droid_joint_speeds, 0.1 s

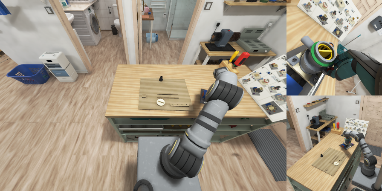R joints 36 45 0 71 -41 62 95, 438 -395 100, 0 1 -100, -37 -93 -1, 6, tips 13 30 104, 20 49 105, 5 49 106. Torso joints 591. Base. Head 0 53. Camera 14 158 675, 60 0 -80, 0 -100 0

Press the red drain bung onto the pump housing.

[-0.01, 0.05, -0.01, 0.00, -0.01, -0.04, 0.04, 1.00, 0.000, 0.000, 0.000, 0.000, 0.000, 0.000, 0.000, 0.000, 0.000, 0.000, 0.000, 0.000, 0.00, 0.00, 0.00]
